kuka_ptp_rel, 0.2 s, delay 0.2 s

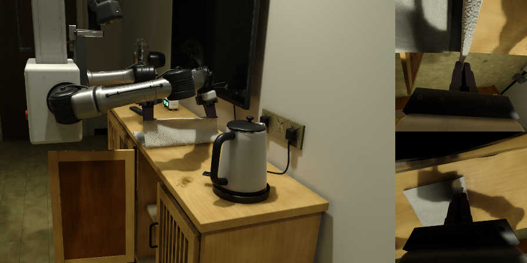R joints 104 18 -100 79 86 -87 59, 633 -86 903, 26 -16 -95, 0 -99 16, 3. L joints 94 10 -81 116 93 -84 107, 351 -93 904, 1 -24 -97, 0 -97 24, 4. Torso joints 138. Base. Camera -22 -1497 1285, 37 88 -28, 93 -37 5

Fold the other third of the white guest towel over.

R: PTP_REL {A1 -1.38, A2 -6.49, A3 -1.14, A4 -5.59, A5 -0.68, A6 -0.82, A7 0.58}
R: GRIP(0.6)
L: PTP_REL {A1 -3.53, A2 8.11, A3 0.58, A4 5.60, A5 -2.08, A6 3.13, A7 -2.77}
L: GRIP(1.8)
